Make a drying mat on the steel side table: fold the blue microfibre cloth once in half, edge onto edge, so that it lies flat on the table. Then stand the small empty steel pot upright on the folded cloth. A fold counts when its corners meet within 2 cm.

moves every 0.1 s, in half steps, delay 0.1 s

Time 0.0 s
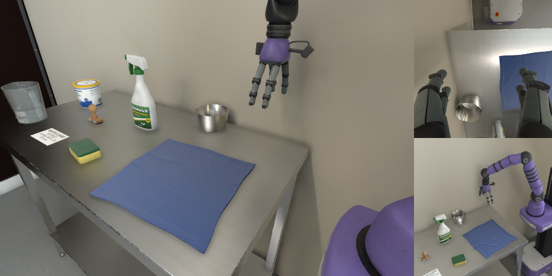C529 R546549406500600500443500418126t518426647i518574647m482574647r482426647e572453334

hold
R495502492t500506500i500494500m500494500r500506500
R488506479t500512500i500489500m500489500r500511500
R477510460500498500500t500511500i500489500m500489500r500511500
R467514444t500509499i500490499m500490499r500510499
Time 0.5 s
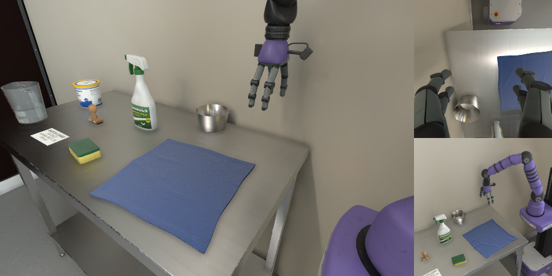C529 R543550401500600500443500418110t518437647i518563647m482563647r482437647e572452332

R458520431500498500500t500506500i500489500m500489500r500511500
R454524422500496500500t500505500i500489500m500489500r500511500
R451524416500496500500t500505500i500488500m500488500r500512500
R451522416500496500500t500507500i500489500m500489500r500511500
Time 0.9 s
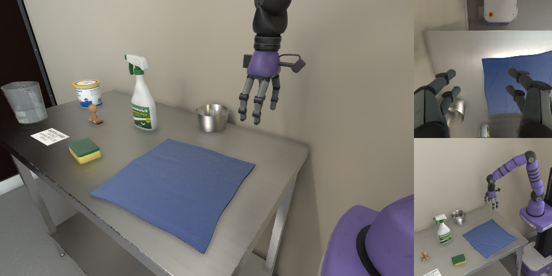C529 R533555385500600500445500416089t518445647i518550647m482550647r482450647e571450324

R451524416t500508500i500489500m500489500r500511500
R451524416498496500500t500508500i500488500m500488500r500512500
R451524416t500509500i500488500m500488500r500512500
R449524418500496502500t500509500i500488500m500488500r500512500
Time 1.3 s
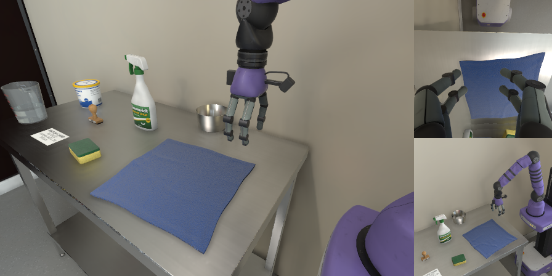C529 R522561366501600500447500415065t518455647i518536647m482536647r482464647e570449319

R449524416t500509500i500488500m500488500r500512500
R451524416498498500500t500511500i500494500m500494500r500506500
R451524418498496500500t500512500i500494500m500494500r500506500
R451524418t500512500i500497500m500497500
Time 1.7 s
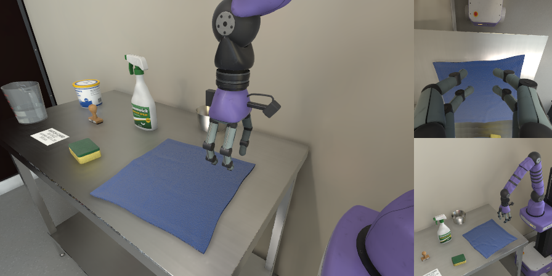C529 R511566348500600500450500414041t518469647i518525647m482525647r482475647e566450317

R453528418500496500500t500504499i500491498m500491498r500509498
R454536422t500514496i500477492m500477492r500523492
R460544433t500503499i500497499m500497499r500503499
R468550446498498502500t500500501i500508502m500508502r500492502
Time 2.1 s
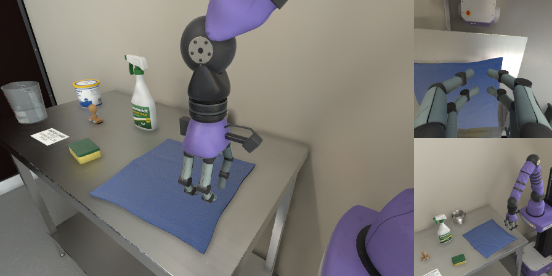C529 R501574331501600501451501413013t518481644i518510643m482510643r482490643e557452317

R479546462
R486536475
R493522487
hold
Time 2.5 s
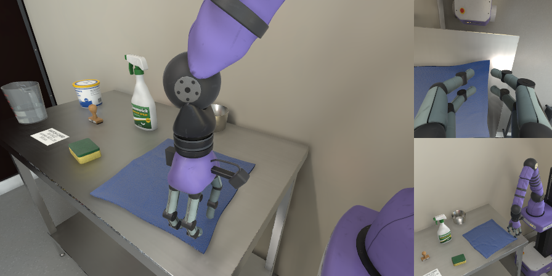C529 R497583324500600500452500412029t518477646i518522646m482522646r482478646e549455319

hold
hold
hold
R498514502500504500500
R496528504500508500500
